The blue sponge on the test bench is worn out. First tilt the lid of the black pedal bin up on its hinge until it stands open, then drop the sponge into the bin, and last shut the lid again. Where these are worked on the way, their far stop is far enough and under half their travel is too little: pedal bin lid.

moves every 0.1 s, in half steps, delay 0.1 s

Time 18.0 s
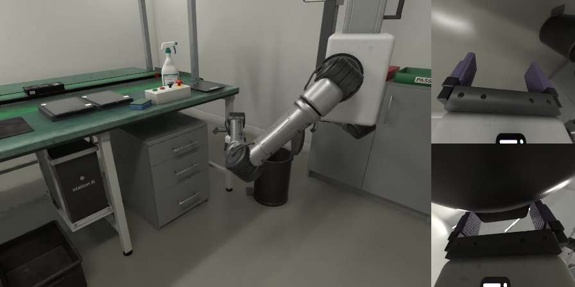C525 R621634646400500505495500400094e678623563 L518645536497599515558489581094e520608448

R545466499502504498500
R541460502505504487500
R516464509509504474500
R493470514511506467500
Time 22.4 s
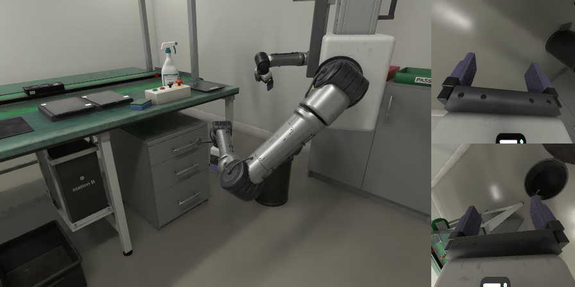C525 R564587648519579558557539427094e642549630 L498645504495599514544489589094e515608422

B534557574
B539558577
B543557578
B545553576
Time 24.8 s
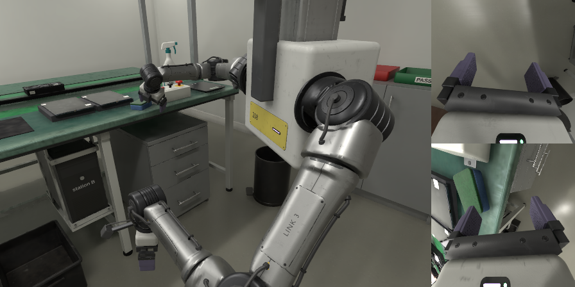C525 R424585551482581556587540470094e500552571 L449645390488599509489489599094e510608326

R449456549499500467500
R451460541500500463500
R456464532500502463500
R463468528501502465500
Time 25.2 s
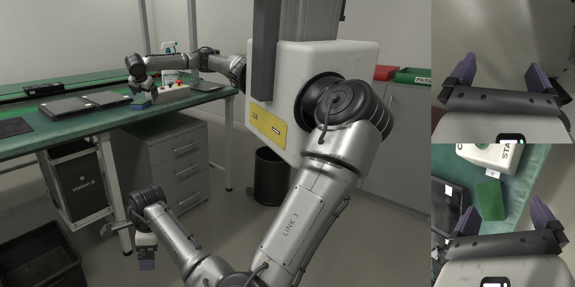C525 R414577561502583556594518470094e490541568 L449645390488599509489489599094e510608326

R470476523501500473500
R479484517500500480500
R489490506
hold
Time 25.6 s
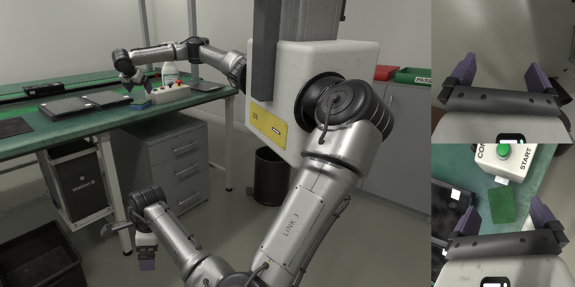C525 R408572565518581556595500469094e479529562 L449645390488599509489489599094e510608326

hold
hold
R495528503e493494495
R491556506500500500494e486492491
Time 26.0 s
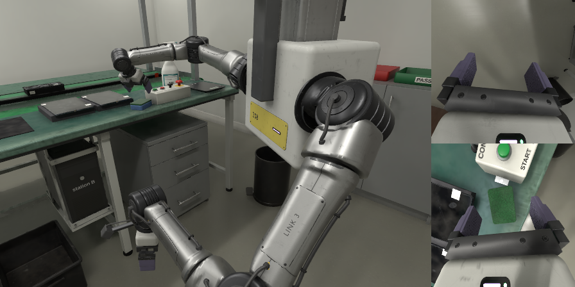C525 R408572565518581556595500469094e478528561 L449645390488599509489489599094e510608326

R494568509e483490489
R498564511e488496492
R502554512500500500504
R504546511
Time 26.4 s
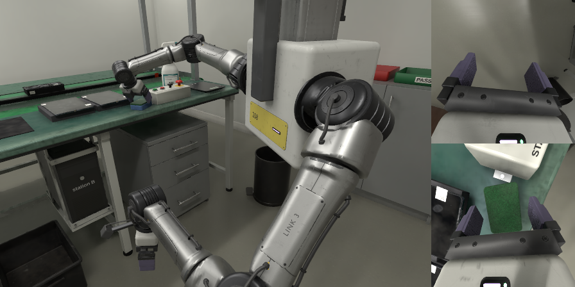C525 R407586567518581556595500469088e476526559 L449645390488599509489489599094e510608326

R503528505
R500510502
hold
R500498500500500500460
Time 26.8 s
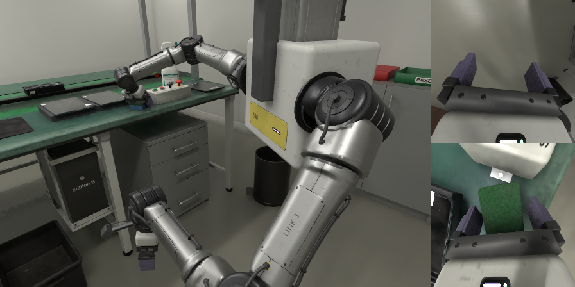C525 R407591568518581556595500469088e475528559 L449645390488599509489489599094e510608326

R500500500500500500460
R500500500500500500460
hold
hold
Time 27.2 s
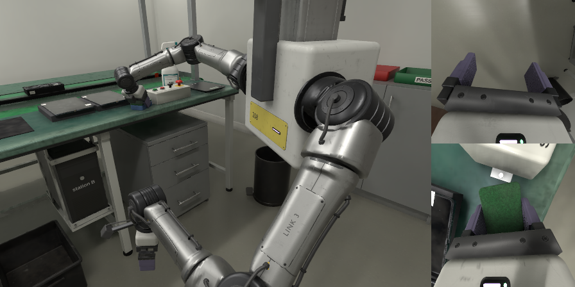C525 R407590568518581556595500469058e475528559 L449645390488599509489489599094e510608326

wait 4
R500502500500500500495
hold
hold
hold
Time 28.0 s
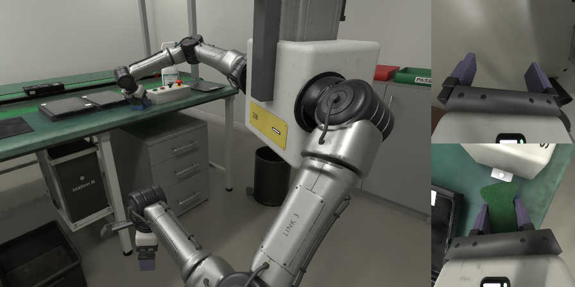C525 R407590568518581556595500469042e475528559 L449645390488599509489489599094e510608326

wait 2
R504472491499498506500
R508442480497496515500
R512428469495492526500
R516434460494490532500
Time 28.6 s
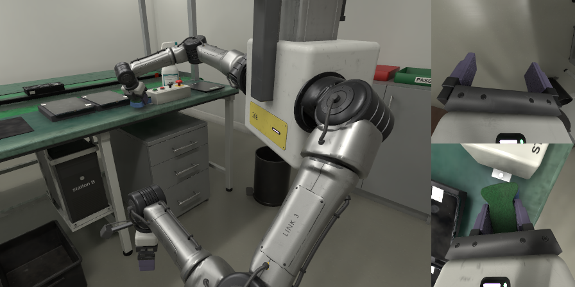C525 R408584566513582555595504471041e479528562 L449645390488599509489489599094e510608326

R517442454493488536500
R516450452493488536500
R516456452495488536500
R515460454497490535500
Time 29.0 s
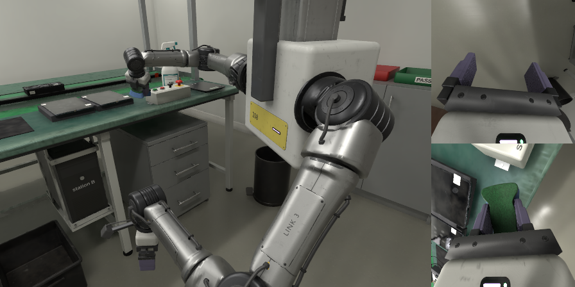C525 R411572557488585551594526478041e491541568 L449645390488599509489489599094e510608326

R513470463496492529500
R509480476496494519500
R505490487498496511500
hold
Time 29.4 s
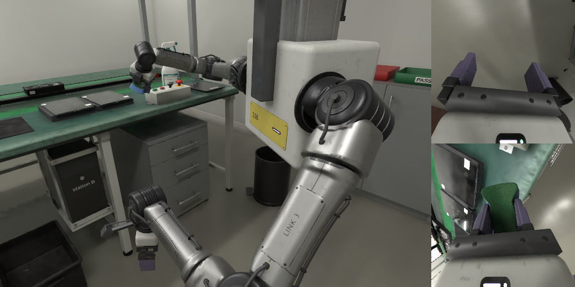C525 R414566549468582547588544482041e495551569 L449645390488599509489489599094e510608326

hold
hold
B497499497
B490495489
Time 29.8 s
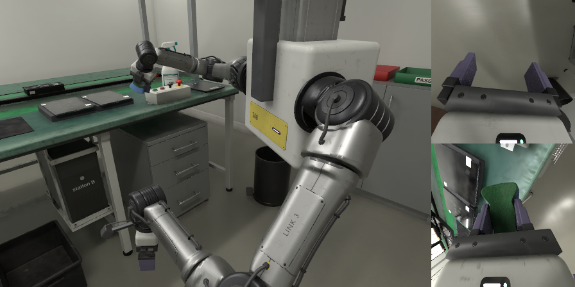C525 R415565549466581547587546483041e496552569 L449645390488599509489489599094e510608326

B480489476
B469483463
B459477452
B451471444
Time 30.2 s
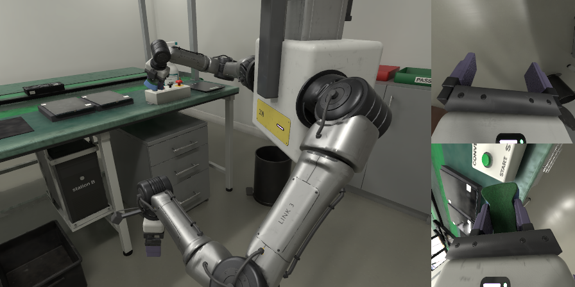C525 R431565566470582549585546476041e510552578 L453645405489599510496489599094e510608335

B447466437
B446461433
B448458432
B451457434
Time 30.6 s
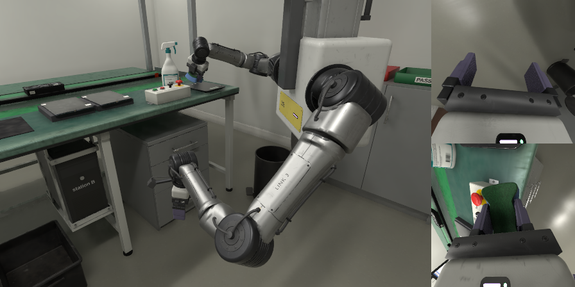C525 R477565606479582554580546461041e555552602 L469645444491599512515489598094e511608363

B456458438
B463460444
B471466454
B478473464
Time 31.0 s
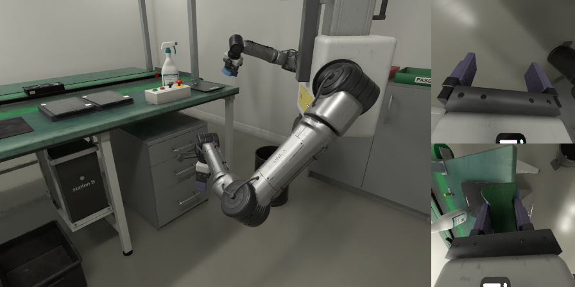C525 R523565640489582557572546448041e601552621 L488645481493599514532489594094e515608394

B487482477
B495492489
hold
hold
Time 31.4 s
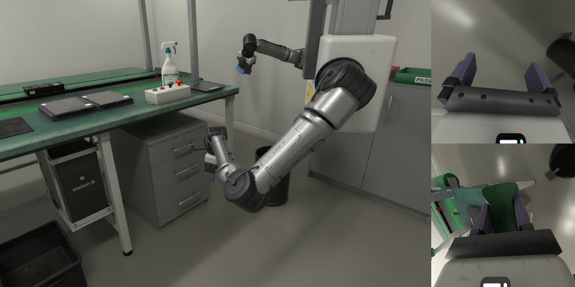C525 R539565649493581557569546444041e619552628 L494645493494599514537489592094e517608408

hold
hold
hold
hold
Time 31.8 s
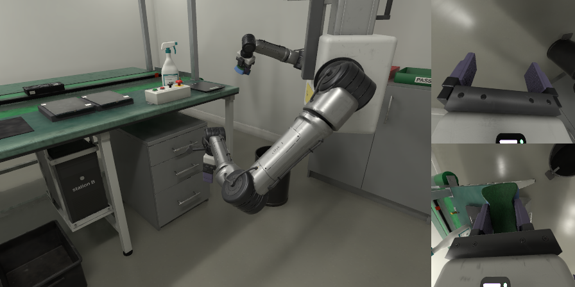C525 R538565648493581558569546444041e619552628 L493645492494599514537489592094e516608407

hold
hold
hold
hold
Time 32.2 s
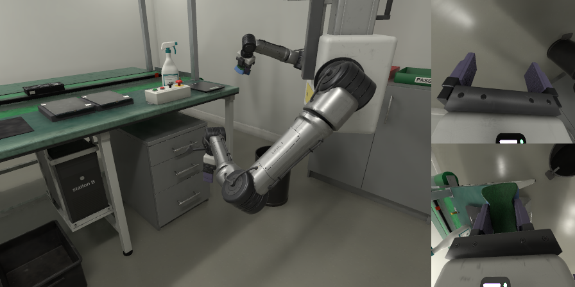C525 R538565648493582557569546444041e619552628 L493645492494599514537489592094e516608407

R515528503
R529558504500498502500
R544586503501498504500
R550596504501498504500
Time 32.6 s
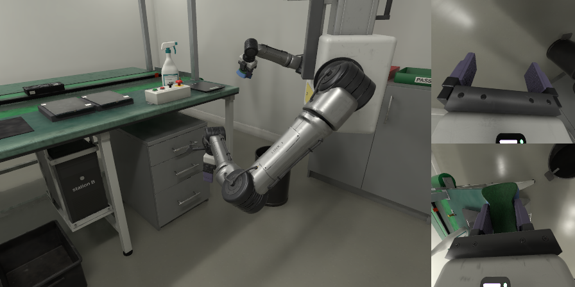C525 R542573649491581557569547444041e622559626 L493645493494599514537489592094e516608407

R552602505500498502500
R552602505500498502500e563570448
R550602506500498502500
R550604504
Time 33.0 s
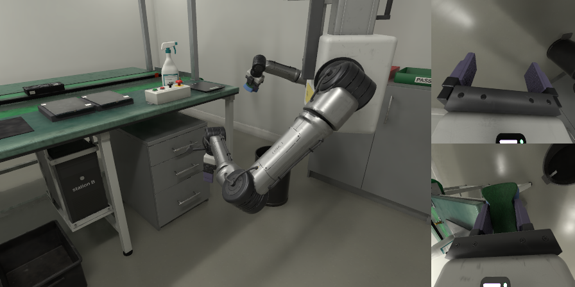C525 R552594651489581557568548445041e634577617 L493645493494599514537489592094e516608407

R549604502498498500500
R549604502
R549602502498498500500
R549604502
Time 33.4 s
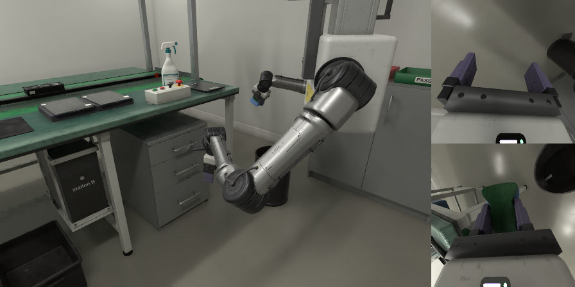C525 R563616651488582556569548446041e646587606 L493645492494599514537489592094e517608407

R549604500498500498500
R547604498497500496500
R547606498497500496500
R547606498497500496500
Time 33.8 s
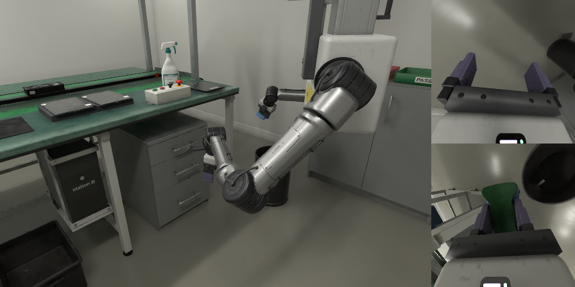C525 R573638652489583555570546445041e653592596 L493645492494599514537489592094e517608407

R547606498495500497500
R546604496495500497500
R546604496497502495500
R544604495497502495500
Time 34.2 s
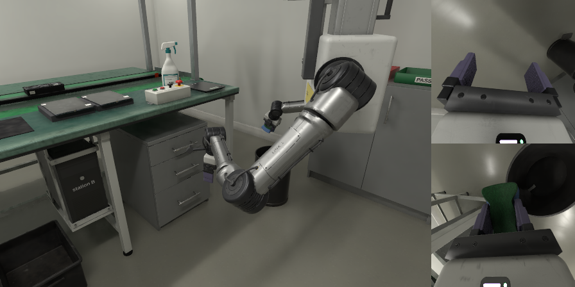C525 R582660651491585552571542444041e655597590 L493645493494599514537489592094e517608407

R543606493495502495500e487532476
R542600493494502493500e483532479
R534580495e483526485
R522556497497500496500e486518491
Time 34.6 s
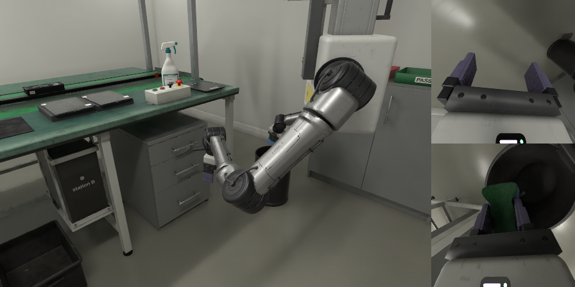C525 R591682650496587550572537442041e653603585 L493645492494599514537489592094e516608407

R512530498
hold
hold
hold
hold
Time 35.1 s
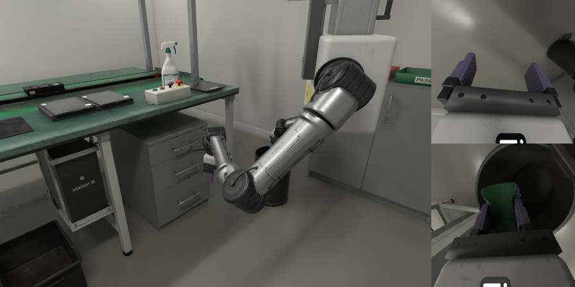C525 R593687650497587549573536441041e651606584 L493645492494599514537489592094e516608407

R500500502500500500540
R500500502500500500540
R500500500500500500540
R500500500500500500540
R500500500500500500530
hold
